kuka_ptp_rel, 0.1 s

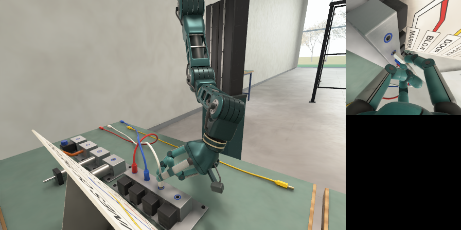R joints -69 29 58 -20 -89 94, 396 355 87, 79 -36 -50, 45 -21 87, 19, tips 0 29 104, 10 6 152, -11 6 152. Torso joints 807. Base. Camera 540 733 387, -41 -86 -30, -89 44 -4

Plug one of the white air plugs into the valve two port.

PTP_REL {A1 0.06, A2 0.10, A3 -0.35, A4 0.00, A5 0.25, A6 0.02}
GRIP(4.5)
